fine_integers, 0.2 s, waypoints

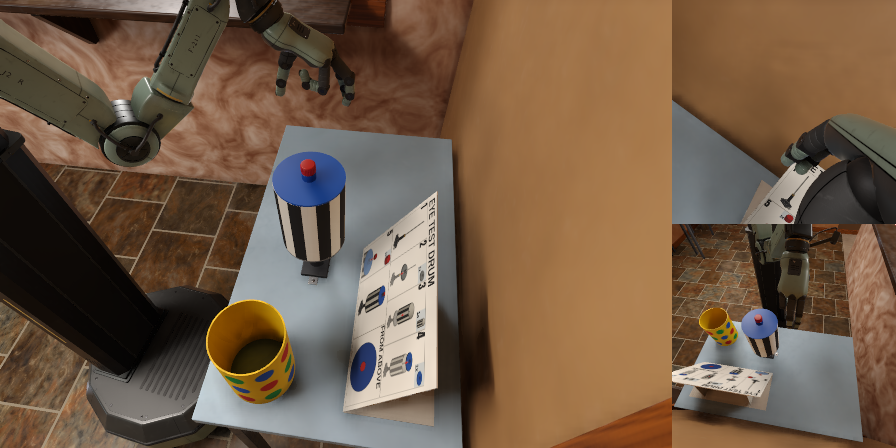R 513 343 1196, 0 -1 -100, 99 13 0, 115, tips 20 -13 147, 31 123 150, 8 126 150, -13 48 80. Camera 760 -339 1715, -17 57 -80, 96 27 -1
51280,34312,119592,20706,23512,-70,11520,1981,-1276,14725,3096,12274,14972,849,12571,14997,-1340,4829,7959

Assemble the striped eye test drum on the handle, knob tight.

50484,37557,119979,19820,24373,-53,11520,1988,-1319,14696,3098,12487,14892,843,12607,14992,-1337,4829,7898
